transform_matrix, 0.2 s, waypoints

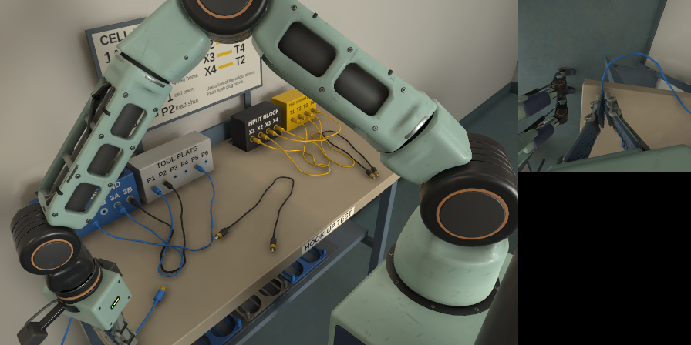R 375 350 26, 6 -16 -99, 91 41 -1, 3. Base. Camera -83 446 620, 61 -56 -55, -69 -72 -4
matrix: -0.402 0.914 0.064 0.375 0.900 0.407 -0.158 0.350 -0.171 -0.006 -0.985 0.026; gripper: 0.003
base: 0.000 0.000 0.000

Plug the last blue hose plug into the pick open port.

matrix: -0.409 0.910 0.065 0.375 0.896 0.415 -0.158 0.351 -0.171 -0.006 -0.985 0.025; gripper: 0.020
